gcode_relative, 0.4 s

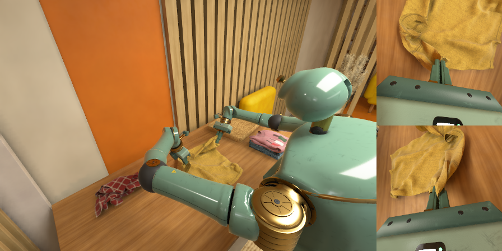R 625 -196 834, -8 71 -70, 99 0 -12, 4. L 599 84 860, 1 -34 -94, -100 2 -1, 2. Base. Camera 37 504 1477, 67 -55 -50, -66 -75 -6

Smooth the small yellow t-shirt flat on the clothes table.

T1 G91 G1 X-19.7 Y-1.8 Z40.7 A2.9 B-2.8 C-0.3 S2.5
T2 G91 G1 X-7.3 Y56.0 Z36.7 A-11.2 B0.7 C0.9 S0.0
